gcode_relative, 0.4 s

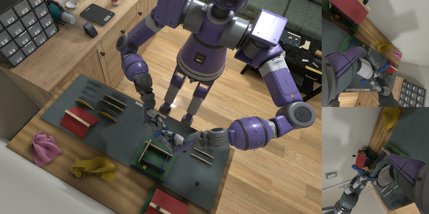R 441 -2 223, 26 97 1, 63 -16 -76, 3, tips 15 37 125, 24 55 126, 7 54 126, -10 43 56. L 471 13 245, -17 -97 -15, -64 -1 77, 0, tips 15 -39 124, 24 -53 126, 6 -54 125, -10 -41 61. Base. Camera 739 54 970, -46 -13 -88, -45 89 11

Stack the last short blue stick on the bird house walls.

T1 G91 G1 X-7.0 Y-25.2 Z-1.6 A-1.1 B-0.1 C0.5 S13.1
T1 M100 (thumb) -0.2 -4.3 0.3
T1 M100 (index) 0.1 7.0 0.1
T1 M100 (middle) 0.2 6.2 0.2
T1 M100 (ring) 0.0 -1.6 4.8
T2 G91 G1 X2.8 Y13.0 Z-1.4 A0.7 B-3.4 C-3.3 S0.4
T2 M100 (ring) 0.0 -1.0 -3.3
